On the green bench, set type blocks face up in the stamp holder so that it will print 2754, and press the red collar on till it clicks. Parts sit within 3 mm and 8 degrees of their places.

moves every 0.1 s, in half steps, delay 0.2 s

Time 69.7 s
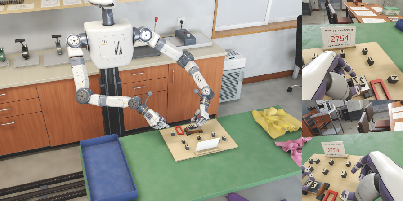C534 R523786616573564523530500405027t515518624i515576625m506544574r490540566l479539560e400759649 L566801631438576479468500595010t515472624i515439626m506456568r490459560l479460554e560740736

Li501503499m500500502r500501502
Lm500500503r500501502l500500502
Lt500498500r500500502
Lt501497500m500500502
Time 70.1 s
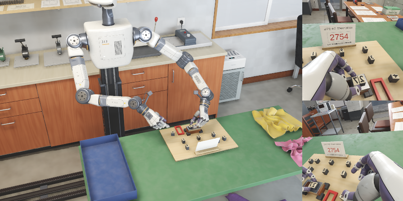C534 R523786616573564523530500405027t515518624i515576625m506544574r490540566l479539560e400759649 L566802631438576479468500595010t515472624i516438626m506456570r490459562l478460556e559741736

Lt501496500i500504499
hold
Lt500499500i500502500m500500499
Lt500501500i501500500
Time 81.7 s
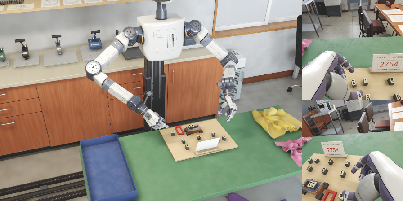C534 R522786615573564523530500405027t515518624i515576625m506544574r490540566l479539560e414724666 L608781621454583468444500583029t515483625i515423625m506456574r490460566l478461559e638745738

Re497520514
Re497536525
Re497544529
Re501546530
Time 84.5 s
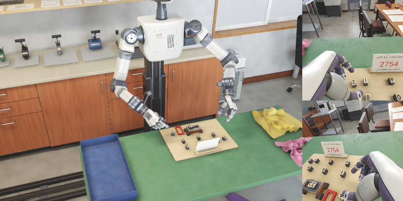C534 R522786615573564523530500405027t515518624i515576625m506544574r490540566l479539560e445771701 L608781621454583469444500583029t515483625i515423625m506456574r490460566l478461559e638745738

R482500495 L484500496 B500509500
R479500494 L479500494 B500510500
R477500493 L475500493 B500511500
R476500491 L473500492 B500512500
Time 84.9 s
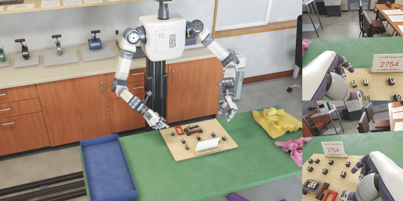C534 R522786615573564523530500405027t515518624i515576625m506544574r490540566l479539560e447770702 L609781621454583468444500583029t515483625i515423625m506456574r490460566l478461559e640746737

R474500490 L473500492 B500514499
R469500490 L471500491 B500515499
R469500490 L469500490 B500515500
R468500490 L469500490 B500515500
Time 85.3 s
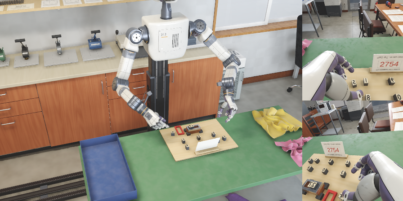C534 R522786615573564523530500405027t515518624i515576625m506544574r490540566l479539560e450769703 L609781621454583469444500583029t515483625i515423625m506456574r490460566l478461559e643748736

R468500490 L466500489 B500516500
R466500489 L468500490 B500516500
R468500490 L468500490 B500516500
R468500490 L469500490 B500516500
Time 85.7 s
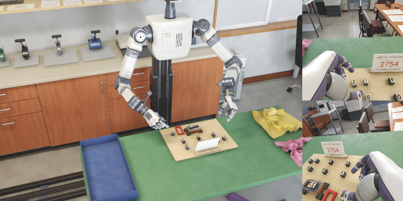C534 R522786615573564523530500405027t515518624i515576625m506544574r490540566l479539560e454768704 L609781621454583469444500583029t515483625i515423625m506456574r490460566l478461559e646750735

R468500490 L466500489 B501516500
R469500490 L469500490 B501516500
R472500489 L469500490e487502484 B499515499
R471500491 L472500494 B499514499
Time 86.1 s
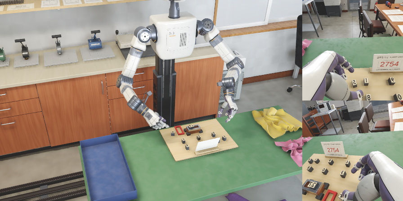C534 R523786615573564523530500405027t515518624i515576625m506544574r490540566l479539560e458767705 L609781621454583469444500583029t515483625i515423625m506456574r490460566l478461559e649752734

R472498494 L472500494 B501512500
R475500493 L475502493 B501511500
R480502490 L480502490 B500510500
R481502493 L481500493 B500509500
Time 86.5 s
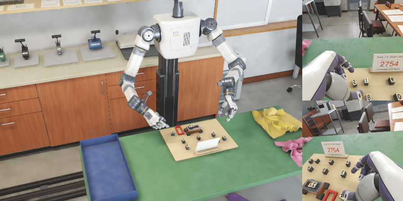C534 R523786615573564523530500405027t515518624i515576625m506544574r490540566l479539560e461765706 L609781621454583469444500583029t515483625i515423625m506456574r490460566l478461559e651753733

R484500496 L486498497 B500507500
R488498498 L488498498 B500506500
R490500498 L490500498 B500504500
L493500497 B500503500
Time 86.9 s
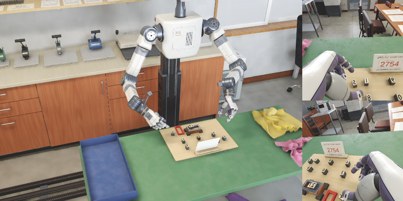C534 R523786615573564523530500405027t515518624i515576625m506544574r490540566l479539560e463765707 L609781621454583469444500583029t515483625i515423625m506456574r490460566l478461559e652753732

R496502499
hold
hold
hold
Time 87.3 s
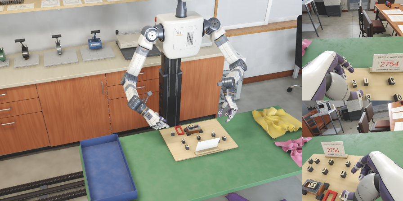C534 R523786615573564523530500405027t515518624i515576625m506544574r490540566l479539560e464764707 L609781621454583469444500583029t515483625i515423625m506456574r490460566l478461559e653754732

L511534487t500495500i500505500
L523568474t500489499i501510499m500500499
L528594466t500496500i500504500m500500501
L526596465t501487497i502512497m500500499r500500499l501500499
L513582473500500500500t500502500i500498500m500500501r500500501l501500500
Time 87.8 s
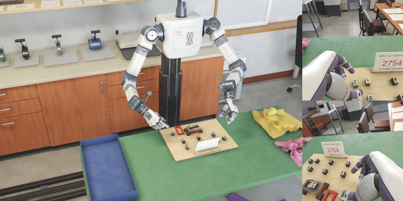C534 R523786615573564523530500405027t515518624i515576625m506544574r490540566l479539560e464764707 L612790618454583469444500583018t515476624i515430625m507456574r490460566l478461559e650755731

L498562482i499496501r500500501
L492544488t499507501l500500501
L492532493
L496520494
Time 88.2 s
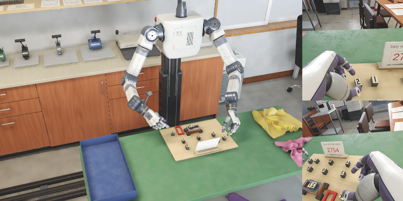C534 R523786615573564523530500405027t515518624i515576625m506544574r490540566l479539560e464764707 L613806613453583469445500583020t515477624i515429625m507456575r490460566l479461559e644757728

L497512497
L499506497
hold
L500500500
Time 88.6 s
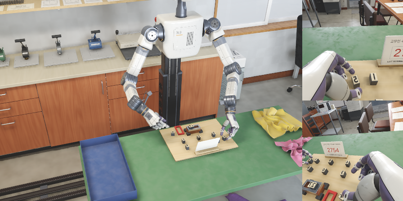C534 R523786615573564523530500405027t515518624i515576625m506544574r490540566l479539560e464764707 L613809612454583469444500583021t515478624i515428626m507456575r490460566l479461560e642757727

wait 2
Lt500495500i500505500
hold
Lt500495500i500506500
Lt500496500i500506500
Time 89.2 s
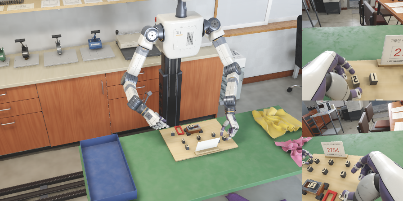C534 R523786615573564523530500405027t515518624i515576625m506544574r490540566l479539560e464764707 L613809612454583469444500583017t515476624i515431626m507457575r490460566l479461560e642757727

Lt500497500i500504500
Lt500499500
Lt501491498i502511497m500500498r500500498l500500499
Lt502481494i504521492m500500497r500500497l501500497
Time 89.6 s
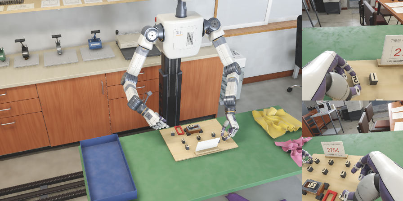C534 R523786615573564523530500405027t515518624i515576625m506544574r490540566l479539560e464764707 L613809612454583469444500583011t515472624i515436626m507456575r490460566l479461560e642757727

Lt502478492i504522491m500500497r500500497
Lt501481494i502518493m500500497r500500497l501499497
Lt501482495m500500497r500500497
Lt502484495i502516494m500500497r500500497l500500498
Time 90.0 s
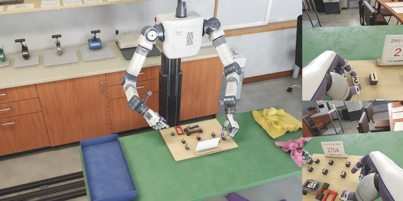C534 R523786615573564523530500405027t515518624i515576625m506544574r490540566l479539560e464764707 L613809612454583469444500583007t515470624i517439625m507456571r490460563l479461557e642757727

Lt502485496i502514496m500500497r500500497l500500498
L499496502t502488497i502511497m500500497l500500498e507494498
L492474505500502500500t502489497i502510497m500500497r500499497l500499498
L479452509500504500500t501492498i501508498m500500497l500499498
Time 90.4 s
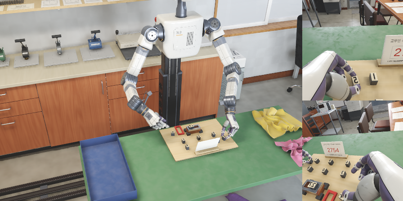C534 R523786615573564523530500405027t515518624i515576625m506544574r490540566l479539560e464764707 L613809612454583469444500583008t515470624i515438625m507456568r490460560l479460554e643757727

L451438522500510500500t501494498i501506498
L424440535500516500500t501495499i500505499m500499499r500498499
L407454546500520500500t500496499i500505499m500499501r500498500l500500501
L400468549500520500500t501494499i501506498r500499501
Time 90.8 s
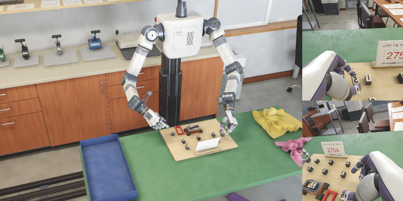C534 R523786615573564523530500405027t515518624i515576625m506544574r490540566l479539560e464764707 L606799615452583471448500585009t515471624i516438625m507456564r490459557l478459552e645756729

L397480551502520501500t501495499i501506498e489512506
L398488549502520501500t501496499i501505499m500501501e484512502
L408498544500520500500t500493498i500506498e482512502
L419504538500516500500t500491498i501509498m500500499e480512503
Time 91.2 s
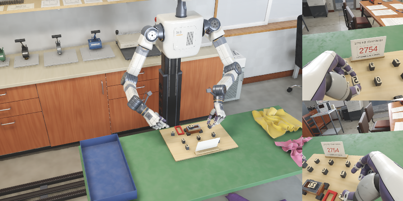C534 R523786615573564523530500405027t515518624i515576625m506544574r490540566l479539560e464765707 L586793625449583478460500592010t516471624i516438625m507455565r490458558l478459553e643759731

L442508527500512500500i501508498r499499499l500499499
L463510518501508503500t501491498i502509497m500499498r499499498
L482508508t500493498i501508497l500499499
Lt501494498i501506498
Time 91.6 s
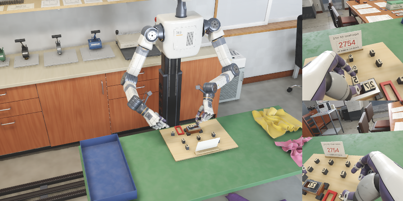C534 R523786615573564523530500405027t515518624i515576625m506544574r490540566l479539560e464764707 L572794632447583483469500595009t515470624i515438626m507456565r490457558l478459552e639761731

Lt501493498i501507498l501500500
Lt501489497i502511497
Lt501484495i502515495
L503502499t501483495i502516495l500500499
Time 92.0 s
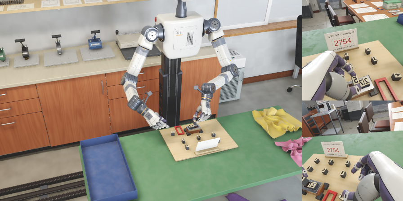C534 R523786615573564523530500405027t515518624i515576625m506544574r490540566l479539560e464764707 L570795633446583484470500596009t516471624i516438625m507455564r490457556l478458552e639761731

L503504499498500499500t501484495i502515495
L503508497t501485496m500500499
L501510498t501487497i502514496
L500512500t501488497i502513496
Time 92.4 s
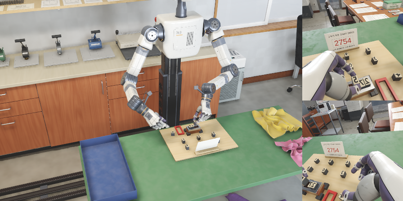C534 R523786615573564523530500405027t515518624i515576625m506544574r490540566l479539560e464764707 L570795633446583483470500596008t515470624i515438625m507455563r490457556l478458551e639762731

L500514500t501489497i502511496
L500514500t501491498i502509498
L498512499t501493498i501507498
L500512500
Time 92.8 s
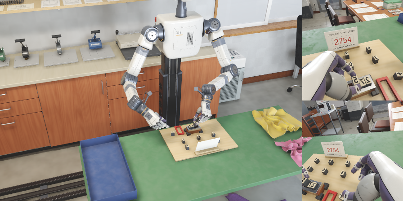C534 R523786615573564523530500405027t515518624i515576625m506544574r490540566l479539560e464764707 L571798632447583483470500596009t515470624i516438625m507455563r490457556l478458551e638762732

L500512500t500495499i500506498m499500501l501500501
L500510500t500496499i500505499m499500502r500501501l501501502
L496510499t501494499i501505499m500501503r500501502
L496512499t501493498i501506498
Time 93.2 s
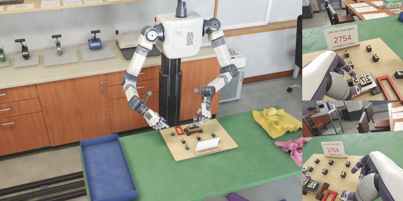C534 R523786615573564523530500405027t515518624i515576625m506544574r490540566l479539560e464764707 L570800632446583483470500596010t515471624i515438626m506455563r490457557l478458552e638763732

L498514499t500493499i501507498m500500501
L500510500t500494499i501506499
Lt500492498i501508498
Lr500500499
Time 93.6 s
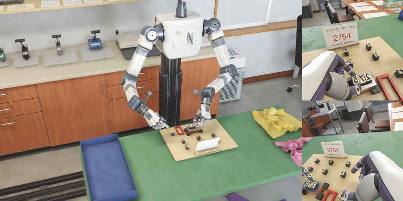C534 R523786615573564523530500405027t515518624i515576625m506544574r490540566l479539560e464764707 L570803632446583483471500596009t516471624i515438625m507456565r490458558l478459553e637763732

Lt500494498i501506498
Lt500496499i501505499m500500501r500500501
R502502501500502500500 Lt500497499i500503499l500500501
R509506510499514502500 Lt500499500i500501500r500500501
R516510521500528504500 Lt500501500i500499500m500500499r500500499l500500499
